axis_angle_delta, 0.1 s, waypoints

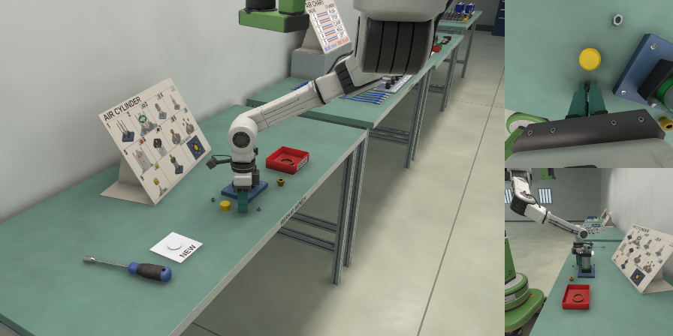R 751 -45 15, 0 0 -100, 73 -68 1, 9. Base. Camera -52 676 684, 65 -61 -45, -68 -73 1

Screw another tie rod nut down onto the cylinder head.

position: 1.1 -1.2 8.7; rotation: -0.01 0.01 1.00 19.4; gripper: 0.0
base: 0.0 0.0 0.0
